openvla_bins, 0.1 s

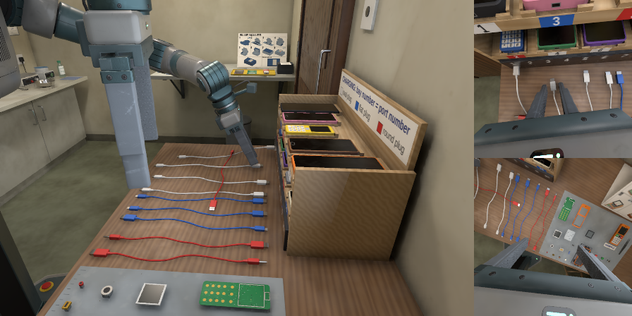R -123 -9 382, 0 89 45, 18 44 -88, 128. L 47 -1 856, 42 81 41, 1 45 -89, 30. Camera 416, 0 -89 -45

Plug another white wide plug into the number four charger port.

128 128 128 128 128 128 255 129 130 129 128 128 128 60
